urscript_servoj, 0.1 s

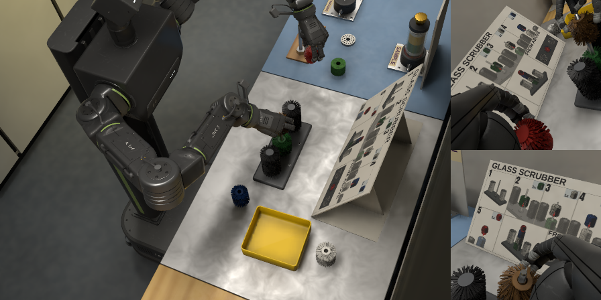R joints 103 31 -107 124 47 -57 122, 465 40 178, 0 50 -87, 100 0 0, 46, tips 13 8 105, 20 67 105, 5 68 105, -8 35 47, -18 34 43. L joints 126 78 -123 119 96 -52 3, 469 278 202, 0 0 -100, -80 60 0, 34, tips 12 -14 104, 20 -61 105, 5 -61 105, -9 -36 47, -18 -35 42. Torso joints 740. Base. Camera 889 -799 1555, -32 43 -84, 90 42 -13
servoj([1.8060, 0.5393, -1.8647, 2.1718, 0.8207, -0.9920, 2.1270]) # right
rq_move(108) # right
set_thumb([0.013, 0.008, 0.105]) # right
set_index([0.020, 0.067, 0.105]) # right
set_middle([0.005, 0.068, 0.105]) # right
set_ring([-0.008, 0.035, 0.047]) # right
set_little([-0.018, 0.034, 0.043]) # right
servoj([2.2069, 1.3591, -2.1400, 2.0790, 1.6733, -0.9115, 0.0539]) # left
rq_move(147) # left
set_thumb([0.012, -0.014, 0.104]) # left
set_index([0.020, -0.061, 0.105]) # left
set_middle([0.005, -0.061, 0.105]) # left
set_ring([-0.009, -0.036, 0.047]) # left
set_little([-0.018, -0.035, 0.042]) # left
set_torso([0.740])
set_base([0.000, 0.000, 0.0000])

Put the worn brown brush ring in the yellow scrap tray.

servoj([1.8611, 0.5494, -1.8451, 2.1775, 0.8994, -0.9913, 2.0994]) # right
rq_move(154) # right
set_thumb([0.014, 0.030, 0.102]) # right
set_index([0.019, 0.054, 0.104]) # right
set_middle([0.005, 0.056, 0.103]) # right
servoj([2.2067, 1.3591, -2.1404, 2.0814, 1.6705, -0.9107, 0.0569]) # left
rq_move(194) # left
set_thumb([0.014, -0.042, 0.096]) # left
set_index([0.018, -0.048, 0.102]) # left
set_middle([0.005, -0.048, 0.101]) # left
set_little([-0.018, -0.035, 0.043]) # left
set_base([0.000, 0.000, 0.0001])
